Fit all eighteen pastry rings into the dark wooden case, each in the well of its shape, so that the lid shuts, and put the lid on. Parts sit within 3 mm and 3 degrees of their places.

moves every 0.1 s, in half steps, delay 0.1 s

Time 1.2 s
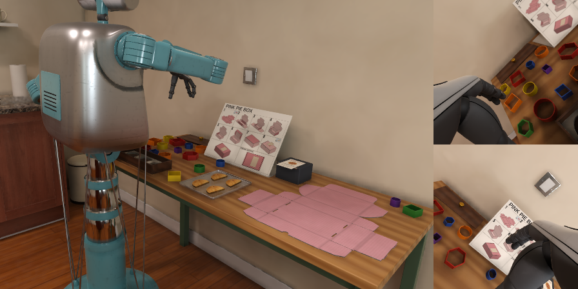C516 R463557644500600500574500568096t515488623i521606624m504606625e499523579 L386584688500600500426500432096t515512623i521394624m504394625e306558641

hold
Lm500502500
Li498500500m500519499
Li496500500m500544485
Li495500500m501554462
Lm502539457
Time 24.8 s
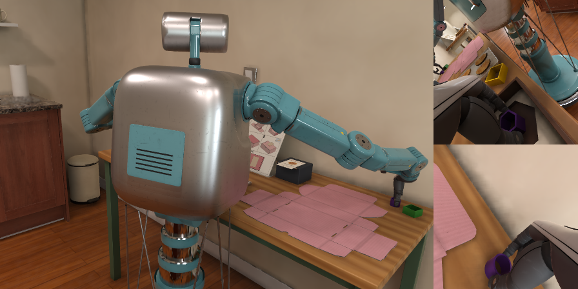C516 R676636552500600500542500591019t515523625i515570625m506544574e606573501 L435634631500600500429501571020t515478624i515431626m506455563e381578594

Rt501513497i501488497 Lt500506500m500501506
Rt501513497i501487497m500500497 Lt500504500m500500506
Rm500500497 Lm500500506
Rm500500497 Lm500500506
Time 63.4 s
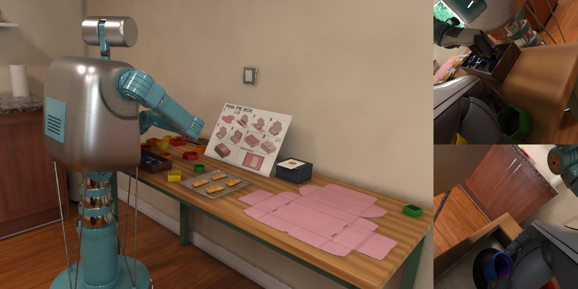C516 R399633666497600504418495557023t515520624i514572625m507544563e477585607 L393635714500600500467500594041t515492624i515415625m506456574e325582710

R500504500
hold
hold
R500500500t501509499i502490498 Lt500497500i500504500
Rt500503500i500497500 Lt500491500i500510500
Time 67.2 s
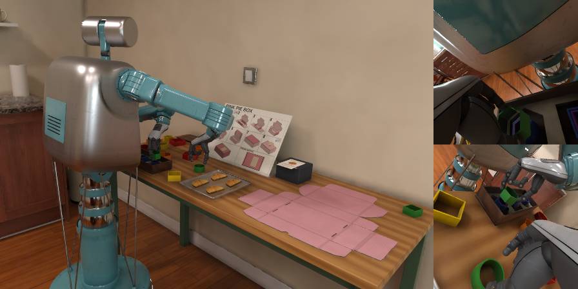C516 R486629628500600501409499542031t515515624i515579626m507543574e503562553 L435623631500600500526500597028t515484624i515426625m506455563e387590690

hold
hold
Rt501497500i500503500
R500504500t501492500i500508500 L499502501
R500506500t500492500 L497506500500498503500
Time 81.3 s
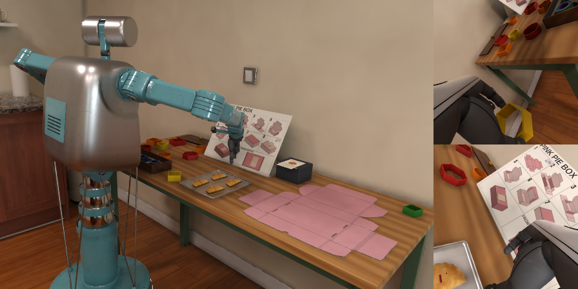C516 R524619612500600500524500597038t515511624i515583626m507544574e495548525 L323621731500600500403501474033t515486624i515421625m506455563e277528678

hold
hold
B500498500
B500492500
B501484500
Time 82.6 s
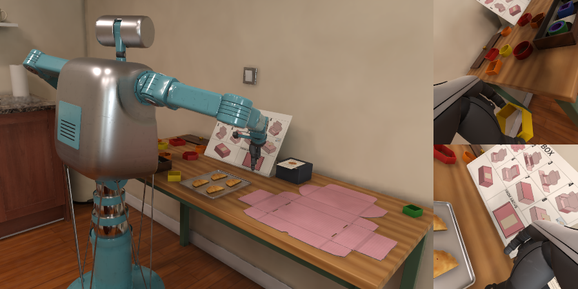C516 R549619589500600500524500597038t515511624i515583626m507544574e523548501 L348621709501600500403501474033t515486624i515421625m506455563e304528653

B503435500
B503433500
B504431500
B504429500
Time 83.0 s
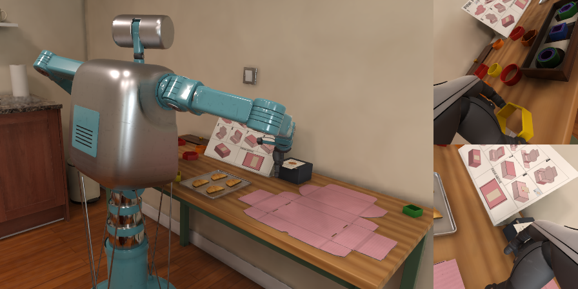C516 R571619570500600500524500597038t515511624i515583626m507544574e545548481 L370621689500600500403500474033t516486624i515421625m506455563e326528633

R500500500 B504429500
B503430500
B503431500
B503433500
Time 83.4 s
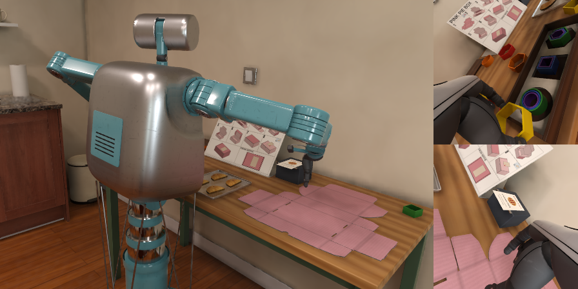C516 R591619552500600500524500597038t515511624i515583626m507544574e562548465 L390621671500600500403500474033t516486624i515421625m506455563e344528618

B503435500
B503439500
B503443500
B503448500
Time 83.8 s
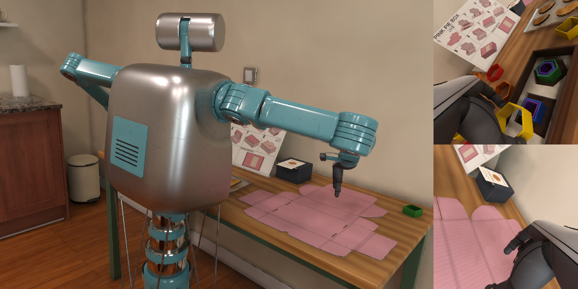C516 R613619532500600500524500597038t515511624i515583626m507544574e584548446 L412621652500600500403500474033t516486624i515421625m506455563e365528598

B503453500
B502458500
Lt500486498 B502465500
B501472500
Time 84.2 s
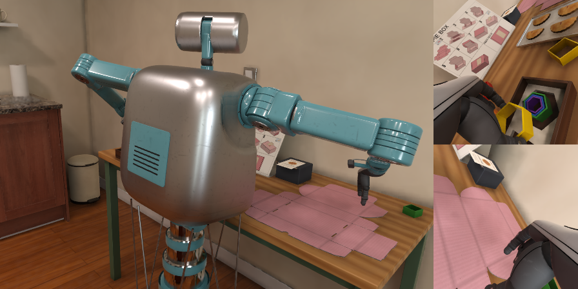C516 R630619517500600500524500597038t515511624i515583626m507544574e602548429 L429621636500600500403500474033t516486624i515421625m506455563e384528582

B501478500
B501485500
B500493500
hold
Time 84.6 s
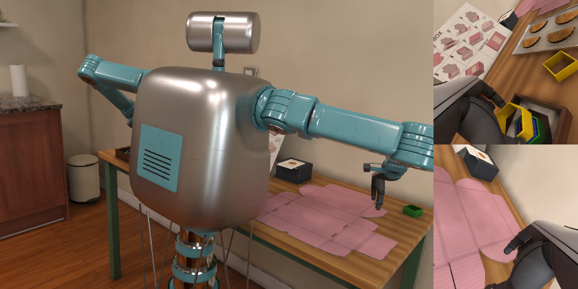C516 R637619511500600500524500597038t515511624i515583626m507544574e608548425 L435621631500600500403500474033t516486624i515421625m506455563e389528577

hold
hold
hold
hold
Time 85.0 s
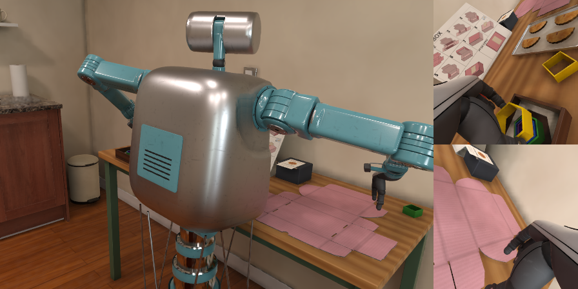C516 R636619511500600500524500597038t515511624i515583626m507544574e607548425 L435621631500600500403500474033t516486624i515421625m506455563e389528577

hold
R515502508500508500500 L499508499
R532506517500516500500 L498516494
R547508525500526500500 L497518497
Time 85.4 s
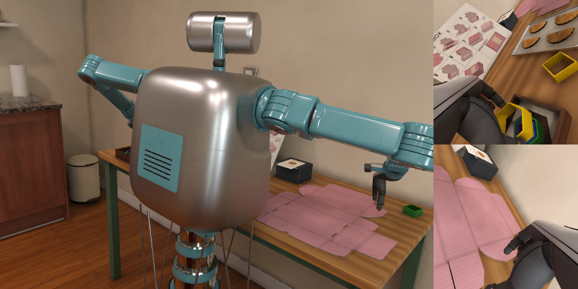C516 R638619512500600500527500596038t515511624i515583626m507544574e608549427 L435622630500600500403500474033t516486624i515421625m506455563e389529577

R556510530500532500500 L499514499
R563510532500534500500 L500508500
R566510535499534499500
R567510537500536497500
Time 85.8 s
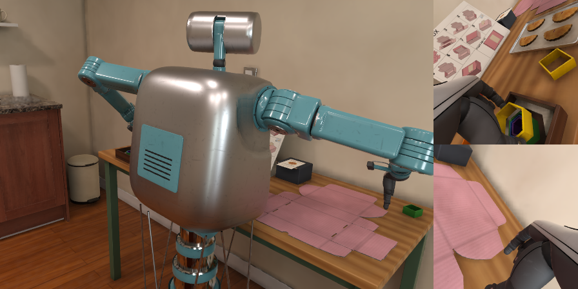C516 R649621518499600499545501589038t515511624i515583626m507544574e611552433 L435624630500600500403500474033t516486624i515421625m506455563e389530578

R569512535500536497500
R567514534501536499500
R567514534501536499500
R567512534499536499500
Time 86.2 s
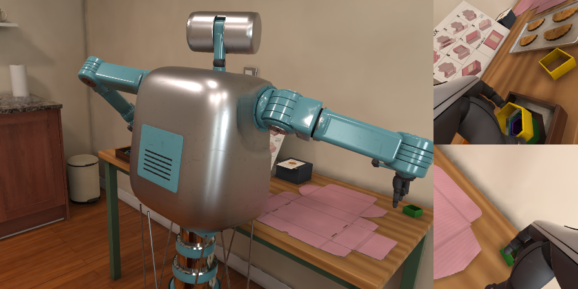C516 R665624526499600500569501572038t515511624i515583626m507544574e615559448 L435624630500600500403500474033t516486624i515421625m506455563e389530578

R566512535499536499500e508514576
R562512533500532497500e505510575
R555512529500528497500
R540514521499520499500
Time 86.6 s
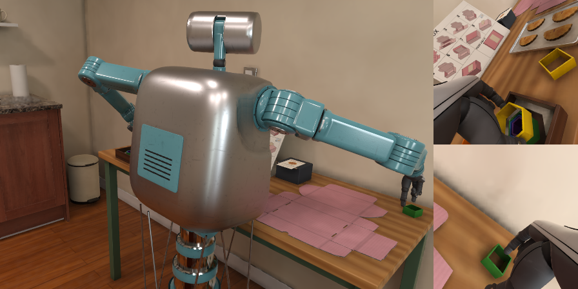C516 R678626533499600500584501554038t515511624i515583626m507544574e617562464 L435624630500600500403500474033t516486624i515421625m506455563e389530578

R526514514499514499500
R514510506
hold
hold
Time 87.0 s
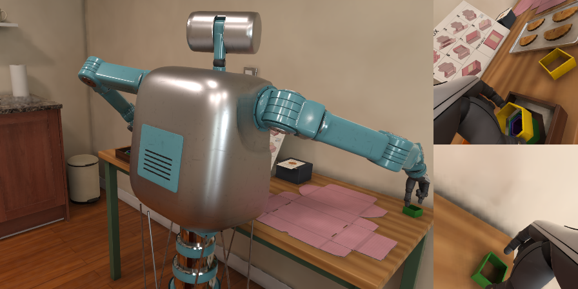C516 R683629535500600499589501546038t515511624i515583626m507544574e616563470 L435624630500600500403500474033t516486624i515421625m506455563e389530578

R500500500
hold
R500502500
R500508500 L500502500
R501512499 L500504500
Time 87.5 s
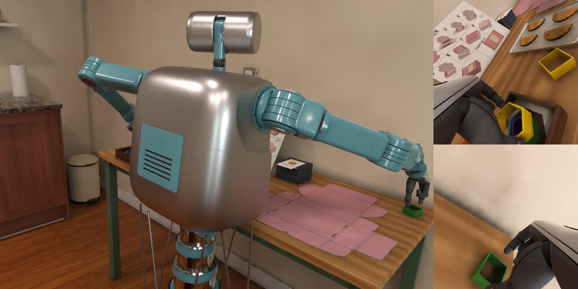C516 R683630535500600499589500546038t515511624i515583626m507544574e616564470 L435624630500600500403500474033t516486624i515421625m506455563e389530578

R503512500 L501504501
R503510500 L501506501
R500512500 L500510500
R500512500 L500512500
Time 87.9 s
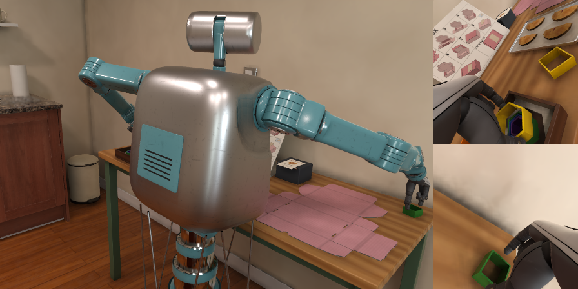C516 R683632535500600499589500546038t515511624i515583626m507544574e616565471 L435626630500600500403500475033t516486624i515421625m506455563e389531579

R500512500 L500510500
R500510500 L500510500t499486498
R499510499 L499510499
R499512499 L499510499
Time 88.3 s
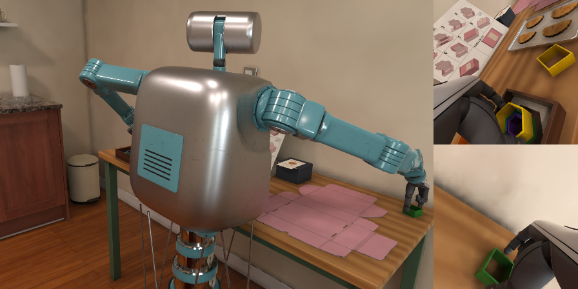C516 R683634535500600499589500546038t515511624i515583626m507544574e615566472 L435628630501600500403501474033t514486624i515421625m506455563e389532580

R500510500 L500512500
R500506500 L501512501
L501512501
R500500500 L499510501
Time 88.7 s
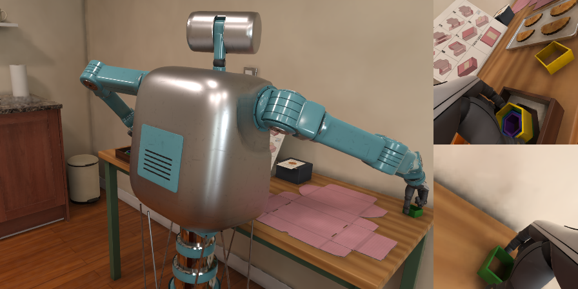C516 R683636535500600499589500546038t515511624i515583626m507544574e615566472 L435631630500600500403500474033t514486624i515421625m506455563e390534581

L500510500
L500510500t502486498
L500510500
L500506500500502500500
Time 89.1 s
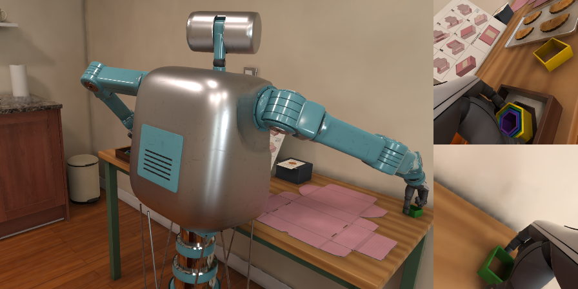C516 R683636535500600499589500546038t515511624i515583626m507544574e615566472 L435633630500600500403501474033t515486624i515421625m506455563e390535581

hold
hold
Rt500504500i500497500 Lt501491499i501509499
Rt500509500i500491500 Lt500498500i500502500
Rt500511500i500489500 Lt500501500i500499500
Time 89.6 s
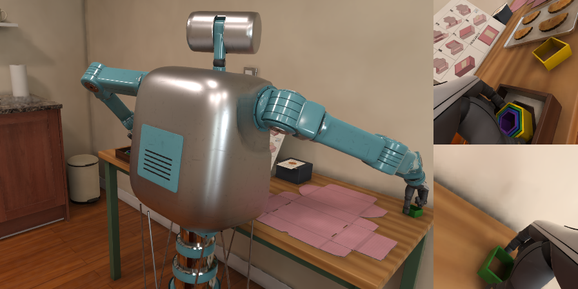C516 R683636535500600499589500546032t515514624i515580626m507544574e615566472 L435633630500600500403500475034t515487624i515420625m506455563e390535582

Rt500511500i500488500 Lt500501500i500499500
Rt500499500i501498500 Lt500502500i500498500
Rt500503499i501493498m500500499 Lt500502500i500498500
Rt501509498i502488497m500500497 Lt500504500i500496500m500501503
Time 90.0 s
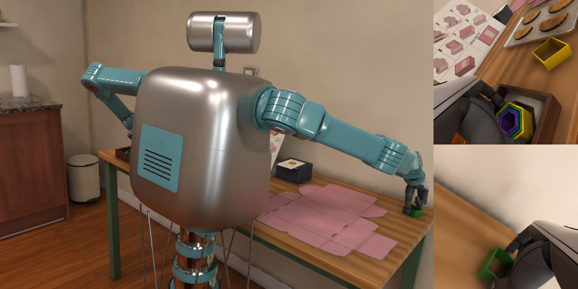C516 R683636535500600499589500546027t515517625i515574626m507544573e615566472 L435633630500600500403500475038t515489624i515418625m506455563e390535582

Rt501514498i501488498 Lm500501507
Rt501514498i501489498m500500497 Lt500502500m500502507
Rt501515498i501487498m500500497 Lm500500506
R500494500m500500497 L500494500m500500505
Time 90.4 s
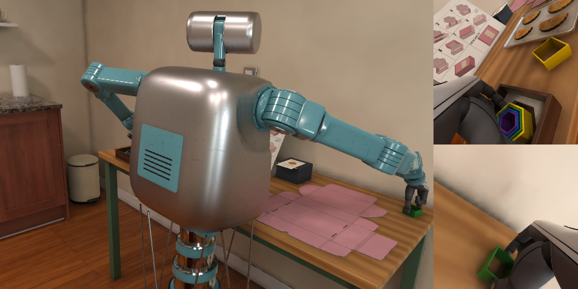C516 R683636535500600499589500546026t515518624i515574625m507544570e615566472 L435633630500600500403500475041t515492624i515415625m506457570e390535582

R500474500m500500497 L500476500
R500452500 L506460498
R492432499500496500500m500500497 L522450494500506500500
R474430501500486500500 L545454490500514500500
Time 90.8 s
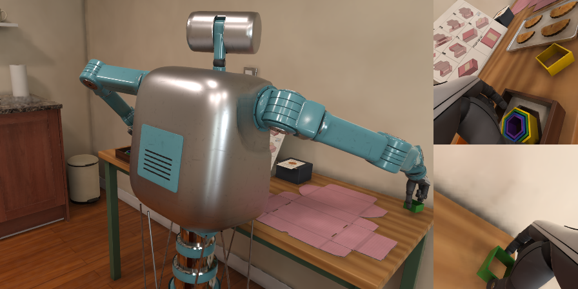C516 R683627535500600499588500547026t515518625i515574625m507544566e616563468 L437626630500600500403500477041t515492624i515415625m506457574e389531579

R445452501500474500500m500500497 L575474485500524500500
R419482499500466500500e501484432 L598492480500532500500
R406496500500462503500 L607502480500534500500
R405500501500462503500 L609502481500534500500
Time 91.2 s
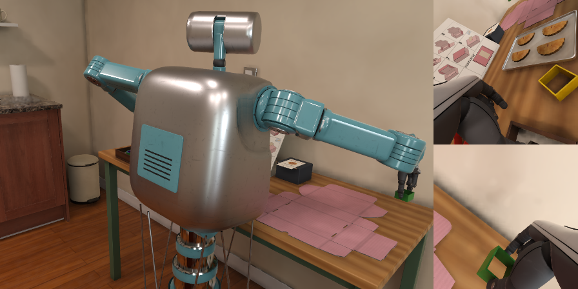C516 R670620535501600500578499563026t515518625i515574625m507544563e617560459 L452623626500600500400500494041t515492624i515415625m506457574e392529584

R403502503500462503500 L607500480499534499500
R403502503501460501500 L606500478499534499500
R403502503501460501500 L606502478500534500500
R403504503499460501500 L606502478500534500500
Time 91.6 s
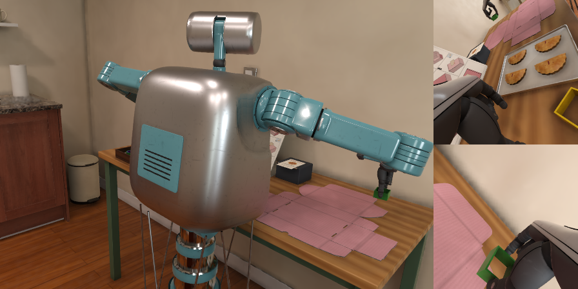C516 R650620536501600500558499582026t515518625i515574625m507544563e616558448 L475623622500600500402500519041t515492624i515415625m506457574e400534597

R406506503499460501500 L606500478500534500500
R406502503500462503500 L606500481501534499500
R405500501500462503500 L607500482501534499500
R403500503500460503500e499494493 L607500482500534500500
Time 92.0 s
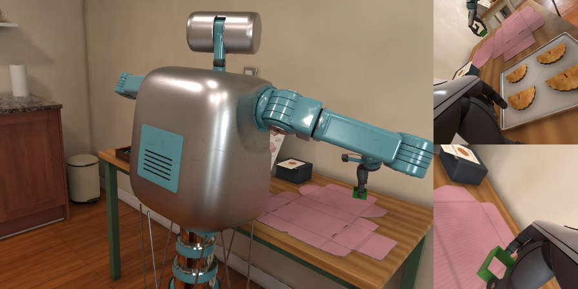C516 R628620537501600500529500596026t515518625i515574625m507544563e614558443 L500623617500600500411500546041t515492624i515415625m506457574e417548613

R405500501500460500500e500494497 L606500481500534500500
R405500501500462500500 L606500481500534500500
R406500500501462501500 L606502478500534500500
R406500500500462503500 L607502480500534500500
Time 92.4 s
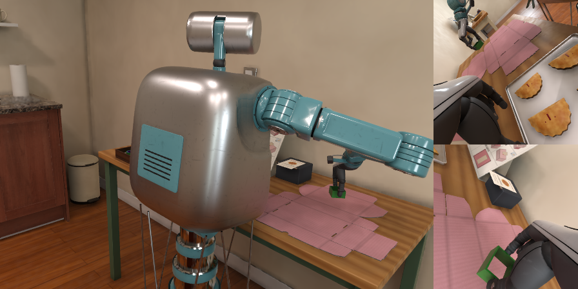C516 R608620537501600500501500600026t515518625i515574625m507544563e614557442 L522623612500600500425500566041t515492624i515415625m506457574e439558621

R406502500499462501500 L607502480501534499500e621524516
R405502501499462501500 L605500479501534499500e624516507
R406500503501460501500 L602498479501534499500e622514496
R406500503501460501500 L595498480500530500500e618512486
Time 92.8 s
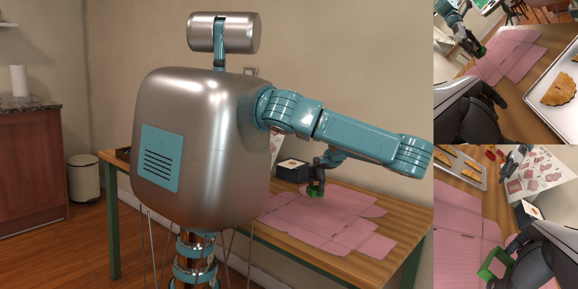C516 R588621537501600500473500596026t515518625i515574625m507544563e615560446 L544624608500600500444500583041t515492624i515415625m506457574e465562622

R405500501499462501500 L583500482500526500500e603506481
R406500500499462501500 L567502486501520499500e585502478
R406500500500462500500 L552506489
R406500503500462500500 L534504494
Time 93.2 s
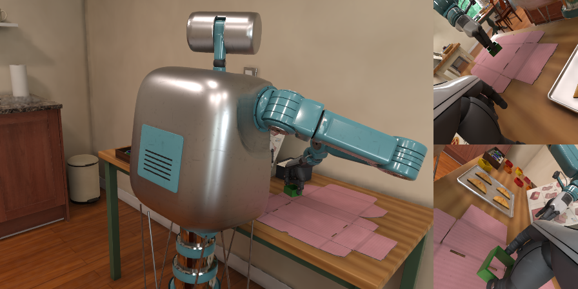C516 R569621538501600500447500585026t515518625i515574625m507544563e615564455 L559624605500600500457500590041t515492624i515415625m506457574e484563618

R406502503500462500500 L516504497
R415500503500468500500 L506502500
R429498501501480501500
R448498501500492503500
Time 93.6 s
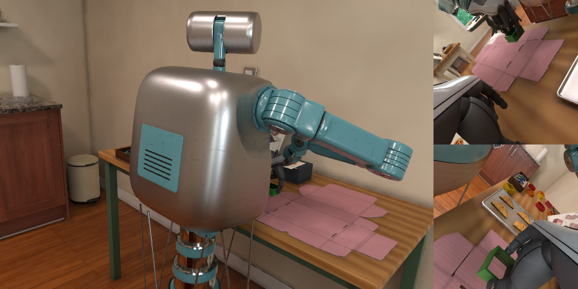C516 R551621538501600501430500571026t515518625i515574625m507544563e614569467 L562625604500600500457500590041t515492624i515415625m506457574e486564617

R473500500
hold
R500500500500500500500
hold
hold
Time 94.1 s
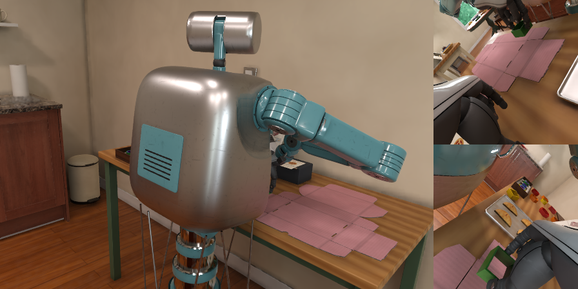C516 R547621538500600500429500571026t515518625i515574625m507544563e613571469 L561625604500600500457500590041t515492624i515415625m506457574e486564617

B500502500
B499507500
B499514500
B498521500
B498528500
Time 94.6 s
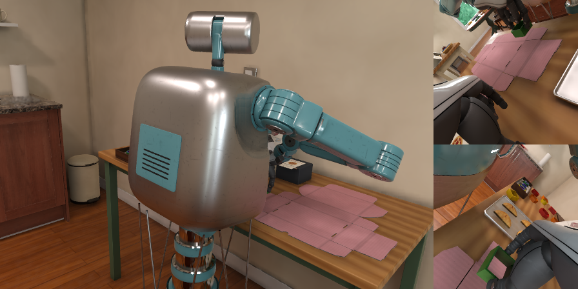C516 R544621541500600500429500571026t515518625i515574625m507544563e609571473 L558624607500600500457500590041t515492624i515415625m506457574e481564621

B497534499
B497539499
B497544500
B496549500
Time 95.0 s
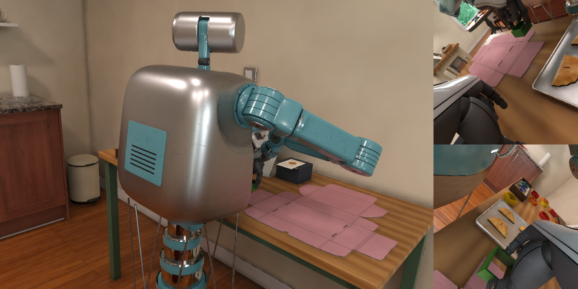C516 R534621549500600500429500571026t515518625i515574625m507544563e600571480 L548625615500600500457500590041t515492624i515415625m506457574e473564628

B495554499
B495558499
B495562499
B495565500
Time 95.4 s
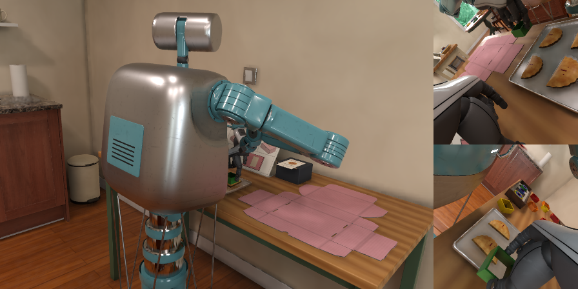C516 R516621564500600500429500571026t515518625i515574625m507544563e582571495 L531624630500600500457500590041t515492624i515415625m506457574e455564643

B495567500
B495569499
B494571499
B494571499
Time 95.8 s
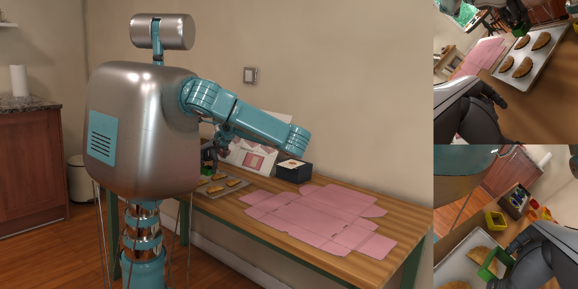C516 R491621586500600500430500571026t515518625i515574625m507544563e553571519 L505625652500600500457500590041t515492624i515415625m506457574e427564668

B494571499
B494571499
B494570500
B495569500
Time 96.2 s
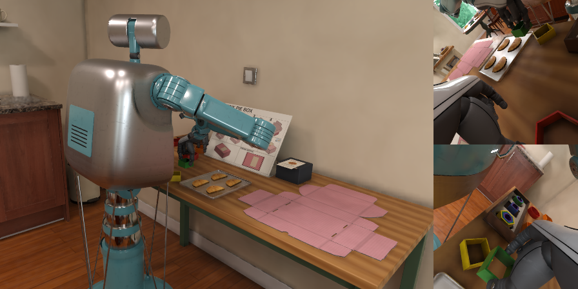C516 R470621604500600500430500571026t515518625i515574625m507544563e535571534 L484625670500600500457500590041t515492624i515415625m506457574e409564683

B495566499
B495563499
B495560499
B496556500
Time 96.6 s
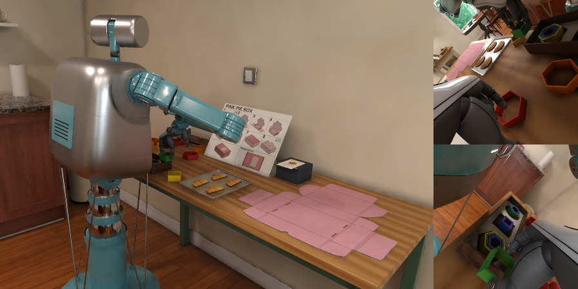C516 R445621625500600500430500571026t515518625i515574625m507544563e508571557 L460625691500600500458500591041t515492624i515415625m506457574e382564706

B496551500
B496546499
B496541499
B497536500
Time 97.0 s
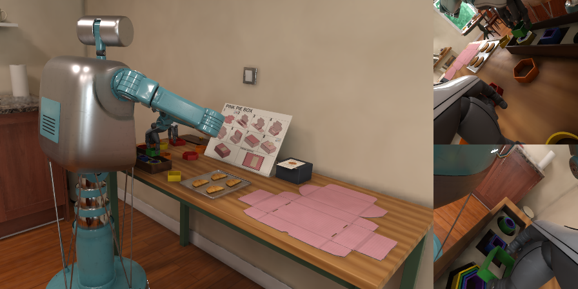C516 R428621639500600500430500571026t515518625i515574625m507544563e492571571 L443625705500600500458500591041t515492624i515415625m506457574e366564720

B498530500
B498523500
B499517500
B499511500
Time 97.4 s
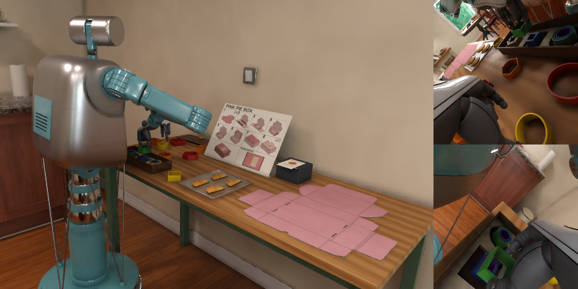C516 R419621648500600500430500571026t515518625i515574625m507544563e484571578 L434625713500600500458500591041t515492624i515415625m506457574e358564727

hold
hold
hold
R499502499 L500502500500506500500t500505500i500494500
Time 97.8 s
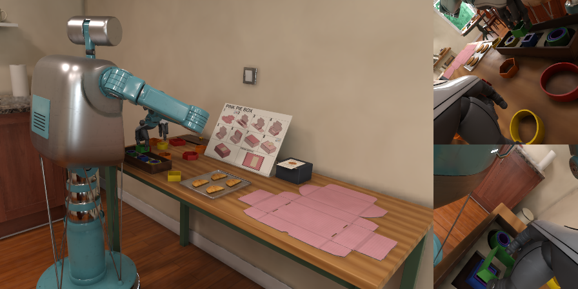C516 R418621648500600500430500571026t515518625i515574625m507544563e483571578 L433625714500600500458500591041t515492624i515415625m506457574e357564728

R497504497500496500500 L497504500500514500500
R499506496 L499504496500522500500
R501508499 L499504496500524500500
R500510500 L499506496500518500500
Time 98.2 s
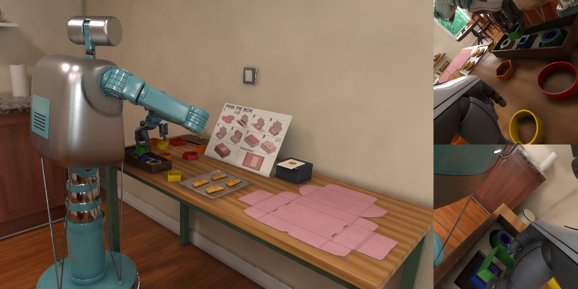C516 R417622648500600500429500570026t515518625i515574625m507544563e483571578 L432625714500600500468500595049t515497624i515409625m506457574e360564726

R500510500 L499508499
R500512500 L499512499
R501512499 L500512500
R499512499 L500512500
